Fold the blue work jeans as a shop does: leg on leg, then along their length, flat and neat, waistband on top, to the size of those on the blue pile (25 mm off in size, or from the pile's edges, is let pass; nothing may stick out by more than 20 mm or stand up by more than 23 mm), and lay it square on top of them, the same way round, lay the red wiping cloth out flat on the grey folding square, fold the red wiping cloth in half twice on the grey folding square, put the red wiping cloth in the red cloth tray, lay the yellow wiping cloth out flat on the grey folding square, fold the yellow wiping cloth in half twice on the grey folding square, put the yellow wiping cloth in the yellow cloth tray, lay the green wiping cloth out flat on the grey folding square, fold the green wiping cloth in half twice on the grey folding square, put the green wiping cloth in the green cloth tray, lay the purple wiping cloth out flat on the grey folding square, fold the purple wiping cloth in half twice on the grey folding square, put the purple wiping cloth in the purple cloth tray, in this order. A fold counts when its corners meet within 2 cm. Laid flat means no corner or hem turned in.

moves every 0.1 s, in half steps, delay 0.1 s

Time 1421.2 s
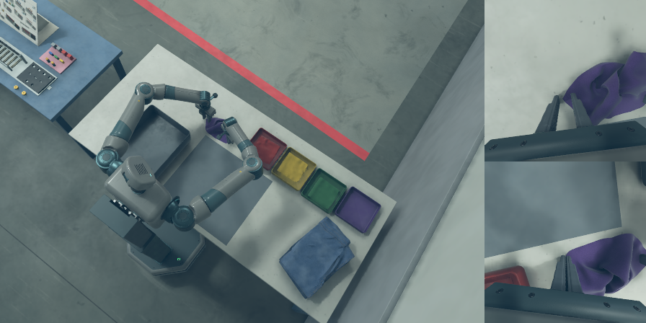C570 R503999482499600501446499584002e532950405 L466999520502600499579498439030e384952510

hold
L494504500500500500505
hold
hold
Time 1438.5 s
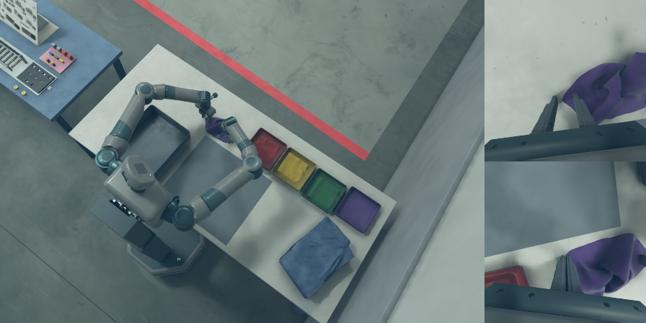C570 R503999482499600501446499584002e532950406 L466999521501600500579499439039e384952510

hold
hold
L499506499501500501496
L499506499501500501492
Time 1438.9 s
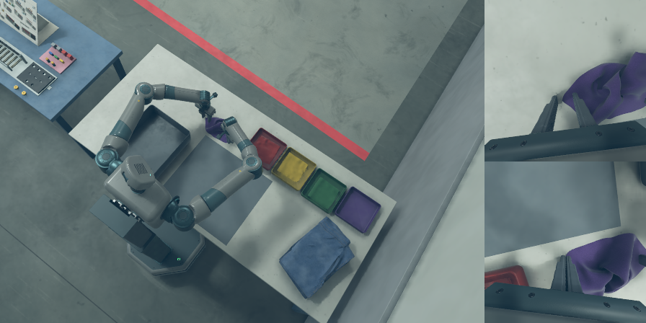C570 R503999482499600501446499584002e532950406 L466999521501600499579498439039e384952510

L500506497
L501506496500500500497
L503506494
L504506496500500500497
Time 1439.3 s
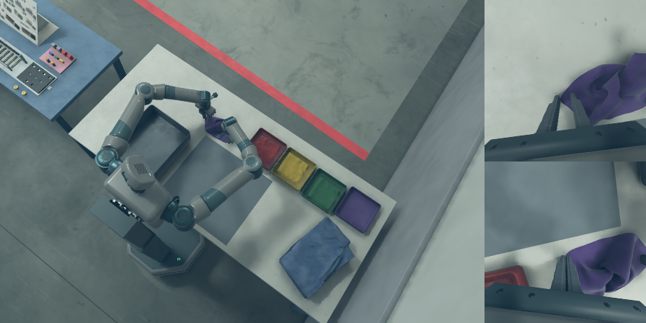C570 R503999482499600501446499584002e532950406 L466999521501600500579499439027e384952510

L505506494
L504506493500500500497
L504506493
L504506493500500500497
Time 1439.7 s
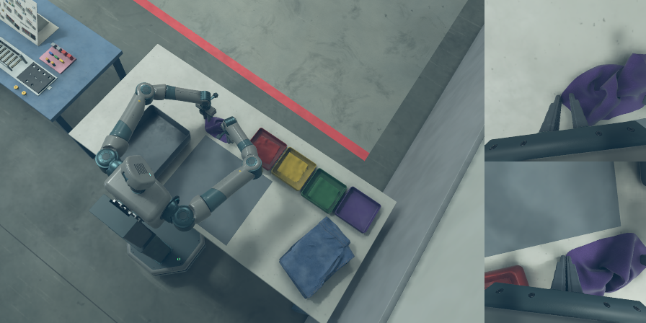C570 R503999482499600501446499584002e532950406 L467999520502600499579498439021e385952510

L504506493
L504506493500500503497
hold
L501504496
